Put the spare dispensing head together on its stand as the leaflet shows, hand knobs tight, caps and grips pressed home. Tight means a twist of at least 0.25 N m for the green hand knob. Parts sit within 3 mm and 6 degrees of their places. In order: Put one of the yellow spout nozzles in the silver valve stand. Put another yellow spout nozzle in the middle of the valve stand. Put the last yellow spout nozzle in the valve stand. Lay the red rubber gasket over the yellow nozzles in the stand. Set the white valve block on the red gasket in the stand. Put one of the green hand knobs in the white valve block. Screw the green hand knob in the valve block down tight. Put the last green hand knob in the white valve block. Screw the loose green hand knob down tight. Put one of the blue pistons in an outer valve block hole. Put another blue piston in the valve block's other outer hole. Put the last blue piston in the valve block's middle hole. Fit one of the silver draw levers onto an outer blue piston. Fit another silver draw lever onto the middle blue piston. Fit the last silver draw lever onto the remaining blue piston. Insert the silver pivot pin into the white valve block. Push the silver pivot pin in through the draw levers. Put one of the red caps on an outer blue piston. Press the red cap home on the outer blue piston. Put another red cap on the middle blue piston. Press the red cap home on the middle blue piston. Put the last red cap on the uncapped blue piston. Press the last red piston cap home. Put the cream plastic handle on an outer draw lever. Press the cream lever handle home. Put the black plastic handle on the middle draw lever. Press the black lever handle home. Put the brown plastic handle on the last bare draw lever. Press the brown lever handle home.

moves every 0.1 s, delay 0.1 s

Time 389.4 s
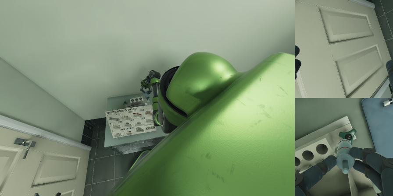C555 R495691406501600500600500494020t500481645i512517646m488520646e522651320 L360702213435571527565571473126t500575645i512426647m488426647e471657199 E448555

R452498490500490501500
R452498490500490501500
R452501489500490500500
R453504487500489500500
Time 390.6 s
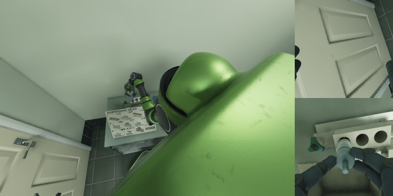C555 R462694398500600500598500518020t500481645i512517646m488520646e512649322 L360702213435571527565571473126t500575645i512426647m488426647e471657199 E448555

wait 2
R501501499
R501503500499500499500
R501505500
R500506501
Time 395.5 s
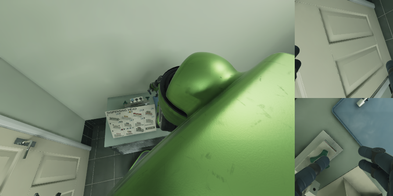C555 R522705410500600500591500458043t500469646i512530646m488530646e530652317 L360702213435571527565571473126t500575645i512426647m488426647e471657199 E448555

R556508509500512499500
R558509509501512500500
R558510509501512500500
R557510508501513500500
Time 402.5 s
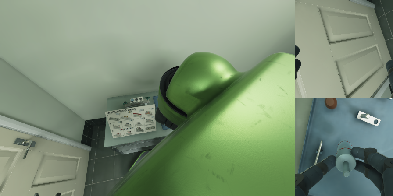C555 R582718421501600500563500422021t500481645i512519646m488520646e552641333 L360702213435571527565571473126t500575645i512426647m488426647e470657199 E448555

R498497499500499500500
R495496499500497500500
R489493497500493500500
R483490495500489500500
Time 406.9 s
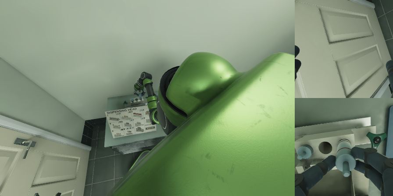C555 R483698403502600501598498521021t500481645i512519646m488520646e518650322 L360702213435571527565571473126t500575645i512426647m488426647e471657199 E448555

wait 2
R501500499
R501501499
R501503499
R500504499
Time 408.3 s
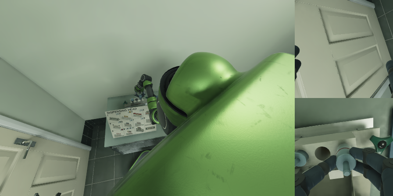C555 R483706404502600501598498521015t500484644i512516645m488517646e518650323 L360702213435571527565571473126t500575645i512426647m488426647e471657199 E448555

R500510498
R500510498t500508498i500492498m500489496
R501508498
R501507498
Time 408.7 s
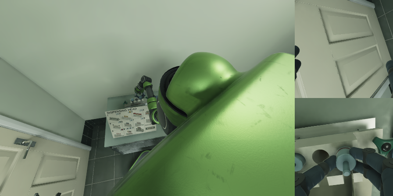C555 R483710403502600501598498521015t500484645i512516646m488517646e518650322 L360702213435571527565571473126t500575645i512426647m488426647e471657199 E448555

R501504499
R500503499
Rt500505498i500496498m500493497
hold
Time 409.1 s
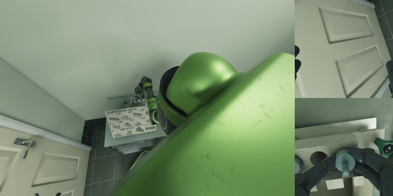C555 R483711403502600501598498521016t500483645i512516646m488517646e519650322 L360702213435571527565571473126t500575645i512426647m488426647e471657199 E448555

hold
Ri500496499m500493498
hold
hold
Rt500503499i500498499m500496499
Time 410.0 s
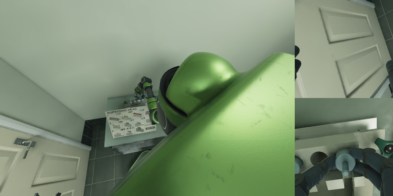C555 R483711403502600501598498521019t500482645i512517645m488518646e518650322 L360702213435571527565571473126t500575645i512426647m488426647e471657199 E448555

Rt500493500i500507500m500507500
Rt500492500i500507501m500508500
Rt500495500i500505501m500505500
Rm500501500
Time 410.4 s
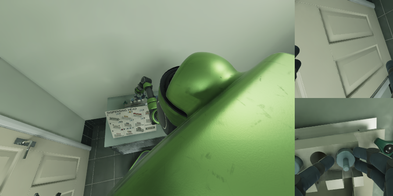C555 R483711403502600501598498521034t500474645i512524646m488526646e519650322 L360702213435571527565571473126t500575645i512426647m488426647e471657199 E448555

hold
Ri500501500
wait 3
R501495499t500496500i500504500m500504500
R501490499
R501482499
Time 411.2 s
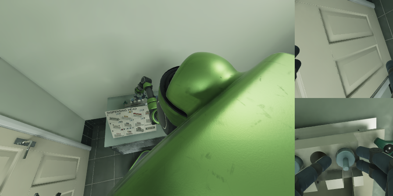C555 R483710404502600501598498521040t500470645i512528646m488528646e519650322 L360702213435571527565571473126t500575645i512426647m488426647e471657199 E448555

R503475498
R511468497500502500500
R523466495500506500500
R537477493499510501500
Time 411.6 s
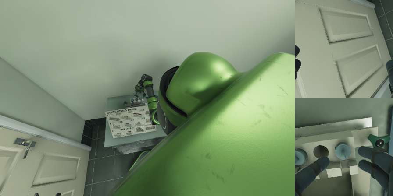C555 R486701403502600501598498519043t500469645i512530646m488530646e520650321 L360702213435571527565571473126t500575645i512426647m488426647e471657199 E448555

R549490491499513501500
R555501490499514501500
R556505489500514501500
R554507485500514501500
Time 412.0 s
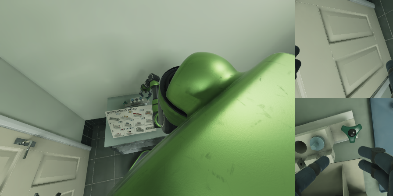C555 R502699401500600500600500504043t500469645i512530646m488530646e525653315 L360702213435571527565571473126t500575645i512426647m488426647e471657199 E448555

R551508479500513500500
R547509472500512500500
R544509467500511500500
R542510463500510500500
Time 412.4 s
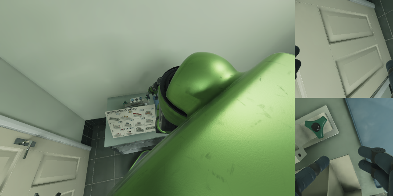C555 R518702393499600500600501490043t500469645i512530646m488530646e528655305 L360702213435571527565571473126t500575645i512426647m488426647e470657199 E448555

R540510462500509499500
R540510460500508499500
R540509458500508499500
R538510456500508500500
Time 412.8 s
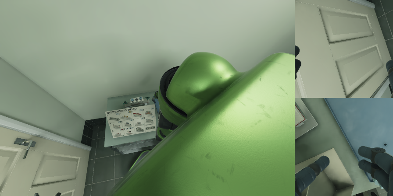C555 R531706381500600501598500480043t500469645i512530646m488530646e528657294 L360702213435571527565571473126t500575645i512426647m488426647e470657199 E448555

R534512454499507500500
R527514453499507500500
R521515451499506499500
R515517448500506499500
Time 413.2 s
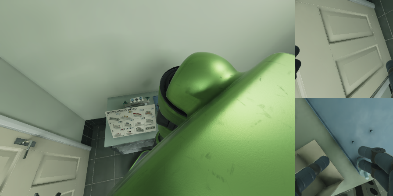C555 R541710366499600500596501472043t500469645i512530646m488530646e524657282 L360702213435571527565571473126t500575645i512426647m488426647e470657199 E448555

R511518447500505499500
R508517453
R505514461500503499500
R504510472
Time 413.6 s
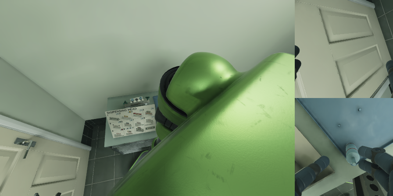C555 R544716350500600501595500468043t500469645i512530646m488530646e516655271 L360702213435571527565571473126t500575645i512426647m488426647e470657199 E448555

R503507481499502500500
R503504489
hold
R501501498500500500500
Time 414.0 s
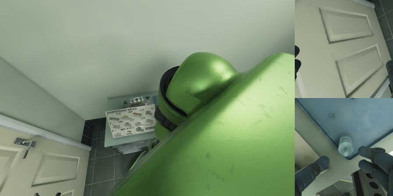C555 R545717346500600500594500466043t500469645i512530646m488530646e514655269 L360702213435571527565571473126t500575645i512426647m488426647e471657200 E448555

hold
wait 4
R502500500
hold
hold
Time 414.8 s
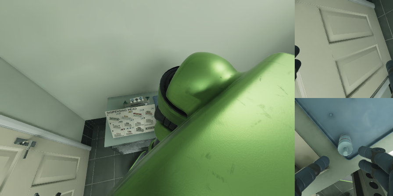C555 R545718345500600500594500466043t500469645i512530646m488530646e514655269 L360702213435571527565571473126t500575645i512426647m488426647e470657199 E448555

R501500500
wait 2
R501502500
R501504500
R501508500
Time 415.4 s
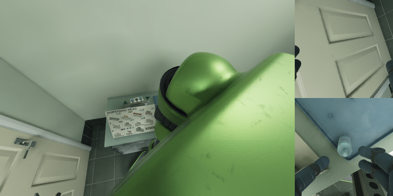C555 R546718346500600500594500466043t500469645i512530646m488530646e514655269 L360702213435571527565571473126t500575645i512426647m488426647e470657199 E448555

R501512500
R501517501
R500521501
R501521501
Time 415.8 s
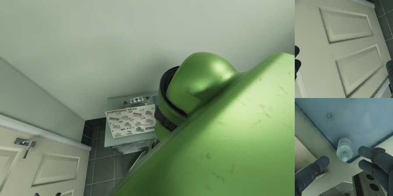C555 R546723346500600500594500466043t500469645i512530646m488530646e514655270 L360702213435571527565571473126t500575645i512426647m488426647e470657199 E448555

R501518500
R502512500
R501508499
hold
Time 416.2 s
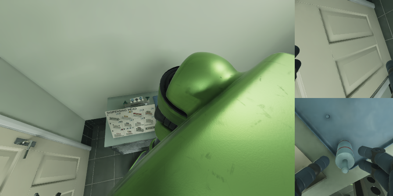C555 R546728346500600500594500467043t500469645i512530646m488530646e515655270 L360702213435571527565571473126t500575645i512426647m488426647e470657199 E448555

hold
hold
Rt500504500i500496500m500497500
Ri500495500m500496500
Rt500504500
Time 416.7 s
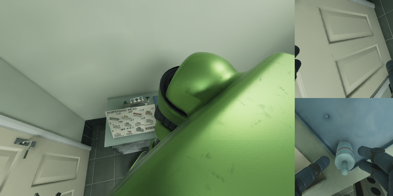C555 R546729346500600500594500466039t500472645i512527646m488528646e515655270 L360702213435571527565571473126t500575645i512426647m488426647e470657199 E448555

Rt500504500i500496500m500496500
Rt500504500i500496500m500496500
Rt500504500i500496500
Rt500504500i500496500m500496500
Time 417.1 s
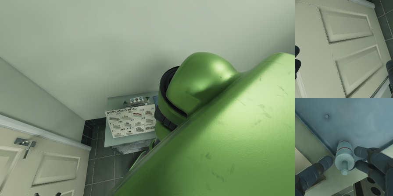C555 R546729346500600500594500466029t500476645i512522646m488523646e515655270 L360702213435571527565571473126t500575645i512426647m488426647e470657199 E448555

Rt500504500i500496500
Rt500504500i500496500m500496500
Rt500504500i500496500
Rt500500501i500501500m500501500
Rt500505498i500497499m500498499
Rt500510496i500493498m500494498
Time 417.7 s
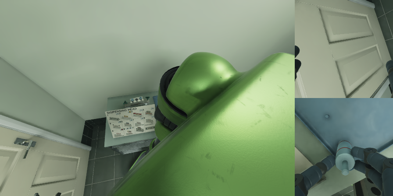C555 R546729346500600500594500466024t500479646i512519647m488521646e515655270 L360702213435571527565571473126t500575645i512426647m488426647e470657199 E448555

Rt500513495i500490497m500490498
hold
Ri500490497m500490497
hold
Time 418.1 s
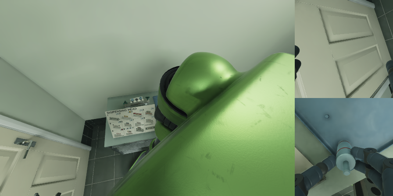C555 R546729346500600500594500466021t500481645i512518646m488520646e515655270 L360702213435571527565571473126t500575645i512426647m488426647e470657199 E448555

hold
R501497500
R501492500
R501485500
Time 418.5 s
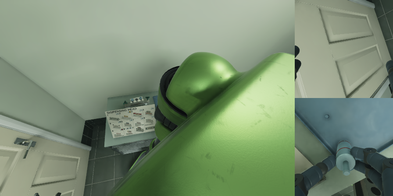C555 R546728346500600500594500467021t500481645i512518646m488520646e515655270 L360702213435571527565571473126t500575645i512426647m488426647e470657199 E448555

R501480500
R502477499
R502479499
R502484499
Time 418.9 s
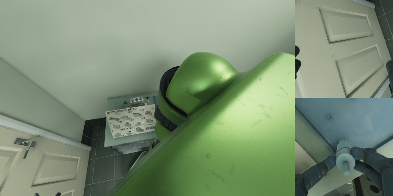C555 R546722346500600501594500466021t500481645i512518646m488520646e514655270 L360702213435571527565571473126t500575645i512426647m488426647e470657199 E448555

R501490500
hold
hold
hold
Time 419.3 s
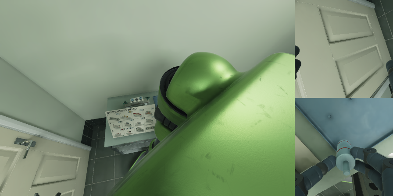C555 R546719346500600500594500466021t500481645i512518646m488520646e514655270 L360702213435571527565571473126t500575645i512426647m488426647e470657199 E448555

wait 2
R499498502
R498495505
R495491511
R492486517
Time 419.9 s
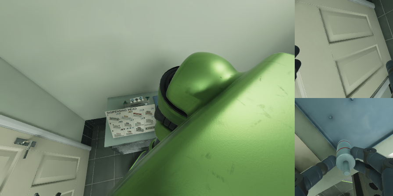C555 R546718348500600500594500466021t500481645i512518646m488520646e515655270 L360702213435571527565571473126t500575645i512426647m488426647e470657199 E448555

R489480526
R486474534
R483470539
R479468541
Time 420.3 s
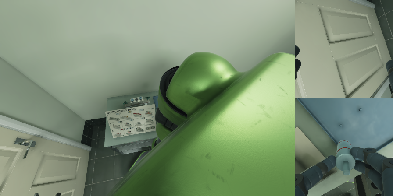C555 R541710357500600500594500467021t500481645i512518646m488520646e520656274 L360702213435571527565571473126t500575645i512426647m488426647e470657199 E448555

R475470538501501500500
R472473535
R467477530501502500500
R463479527
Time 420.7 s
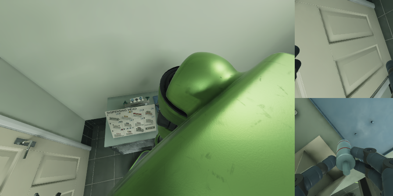C555 R532701369501600500594499465021t500481645i512518646m488520646e525657281 L360702213435571527565571473126t500575645i512426647m488426647e470657199 E448555

R459481524501502500500
R457482522
R457482522501502500500
R456482522500502500500
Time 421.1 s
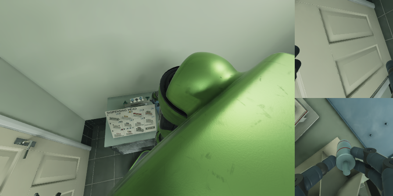C555 R519696377502600501593499464021t500481645i512518646m488520646e526657286 L360702213435571527565571473126t500575645i512426647m488426647e470657199 E448555

R454482523500502500500
R453483523500502499500
R453484524
R455485525501502500500
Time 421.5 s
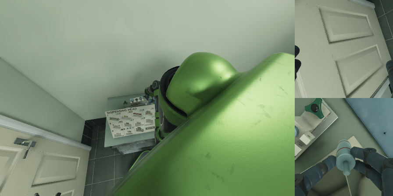C555 R503690385503600501592497462021t500481645i512518646m488520646e526657295 L360702213435571527565571473126t500575645i512426647m488426647e470657199 E448555

R457487524500502500500
R459489524500502501500
R458491524499502501500
R457493525
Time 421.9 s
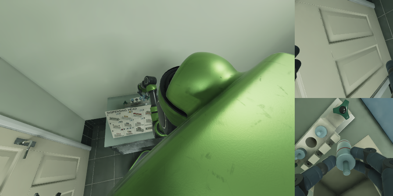C555 R489687393503600500591497459021t500481645i512518646m488520646e522655306 L360702213435571527565571473126t500575645i512426647m488426647e471657199 E448555

R457500523499501501500
R460510520
R470520512
R480525506500500500500
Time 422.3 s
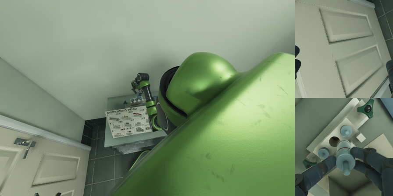C555 R476689400503600498591497459020t500481645i512518646m488520646e517653314 L360702213435571527565571473126t500575645i512426647m488426647e471657199 E448555

R489522501
R494516499
hold
hold
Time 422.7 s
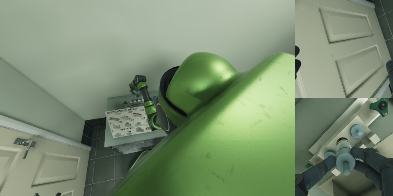C555 R473695401503600498591497459020t500481645i512518646m488520646e517653314 L360702213435571527565571473126t500575645i512426647m488426647e471657199 E448555

hold
hold
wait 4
Rt500510497m500489497
hold
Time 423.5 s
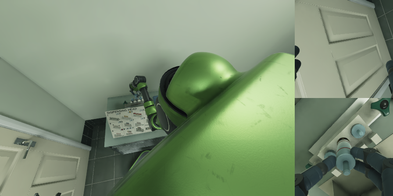C555 R473696401503600499591497459020t500481645i512518646m488520646e517653314 L360702213435571527565571473126t500575645i512426647m488426647e471657199 E448555

hold
R501501499
R501503500
R501505500
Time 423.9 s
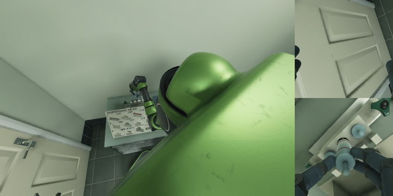C555 R473696401503600499591497459021t500481645i512517646m488520646e517653314 L360702213435571527565571473126t500575645i512426647m488426647e471657199 E448555

R501505500
hold
hold
R500500498
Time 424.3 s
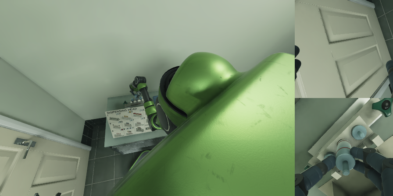C555 R473698401503600499591497459021t500481645i512517646m488520646e517653314 L360702213435571527565571473126t500575645i512426647m488426647e471657199 E448555

hold
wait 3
R500500500
R500502500
R500504500
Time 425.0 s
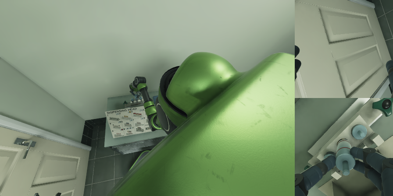C555 R473698401503600499591497459021t500481645i512517646m488520646e517653314 L360702213435571527565571473126t500575645i512426647m488426647e471657199 E448555

R500506499
R500508499
R500510499
R501511499
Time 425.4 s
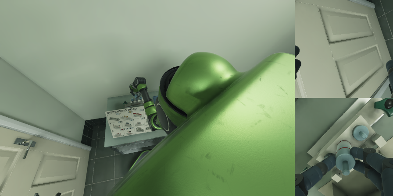C555 R473701401503600498591497459021t500481645i512517646m488520646e517653314 L360702213435571527565571473126t500575645i512426647m488426647e471657199 E448555

R501511499
R501510499
R501508499
R501506499
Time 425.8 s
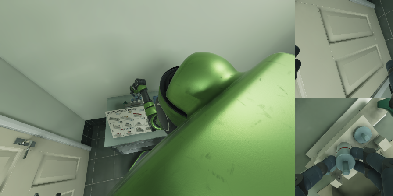C555 R473705401503600498591497459021t500481645i512517646m488520646e517653314 L360702213435571527565571473126t500575645i512426647m488426647e471657199 E448555

hold
hold
R500500500
hold
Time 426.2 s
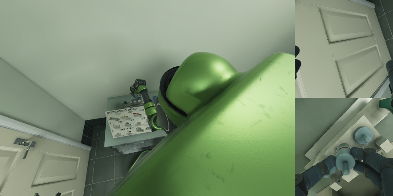C555 R473706401503600498591497459021t500481645i512517646m488520646e517653313 L360702213435571527565571473126t500575645i512426647m488426647e471657199 E448555

hold
hold
hold
Rt500509497i500492497m500490496
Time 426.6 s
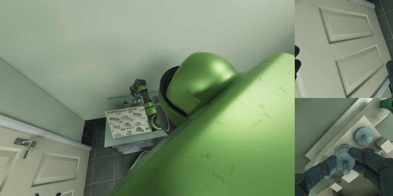C555 R473706401503600499591497459015t500484644i512515646m488517646e517653314 L360702213435571527565571473126t500575645i512426647m488426647e471657199 E448555

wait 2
Rt500504499i500496499m500495498
Rt500499500i500500501m500500501
Rt500499500i500502500m500502500
Rt500497500i500503500m500503500
Rt500497500i500504500m500504500
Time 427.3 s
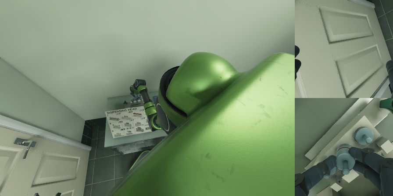C555 R473706401503600499591497459018t500482645i512516646m488519646e517653314 L360702213435571527565571473126t500575645i512426647m488426647e471657199 E448555

Rt500496500i500504500m500504500
Rt500496500i500505500m500502500
Ri500504500m500502500
Rt500497500i500503500
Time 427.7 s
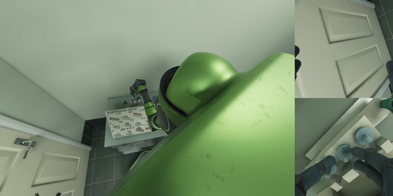C555 R473706401503600499591497459027t500477645i512521646m488522646e517653314 L360702213435571527565571473126t500575645i512426647m488426647e471657199 E448555

hold
Ri500501500
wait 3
R501495499
R501488499500499501500
R501477499501497501500
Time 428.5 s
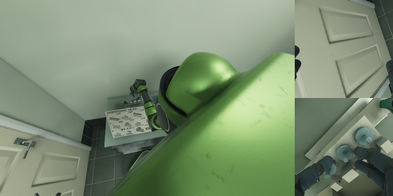C555 R473705401503600499591497459031t500475645i512523646m488523646e517653314 L360702213435571527565571473126t500575645i512426647m488426647e471657199 E448555

R501466499501495502500
R500459499501495502500
R500457499501495502500
R500465500501495501500
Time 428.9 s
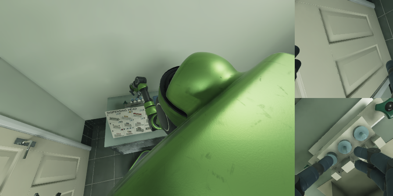C555 R473695401501600500593499463031t500475645i512523646m488523646e517653315 L360702213435571527565571473126t500575645i512426647m488426647e471657199 E448555

R501475500
R501486500
hold
R501497499
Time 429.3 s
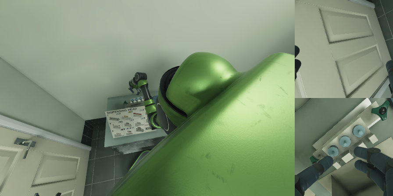C555 R473687402500600501594500467031t500475645i512523646m488523646e517652316 L360702213435571527565571473126t500575645i512426647m488426647e471657199 E448555

hold
hold
B498498500
B492491500
